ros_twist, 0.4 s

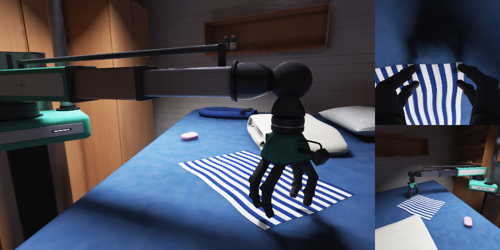R 754 479 39, 0 0 -100, -20 -98 0, 81, tips 18 -49 147, 18 48 147, -18 48 147, -18 -48 147. Camera 1011 84 298, -82 53 -21, 54 84 -2

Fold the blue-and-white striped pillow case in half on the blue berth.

twist: {linear: {x: -0.027, y: 0.015, z: 0.000}, angular: {x: 0.00, y: 0.00, z: 0.08}}
gripper: {position: 0.081}
thumb: {thumb_x: 0.000, thumb_y: 0.000, thumb_z: 0.000}
index: {index_x: 0.000, index_y: 0.000, index_z: 0.000}
middle: {middle_x: 0.000, middle_y: 0.000, middle_z: 0.000}
ring: {ring_x: 0.000, ring_y: 0.000, ring_z: 0.000}
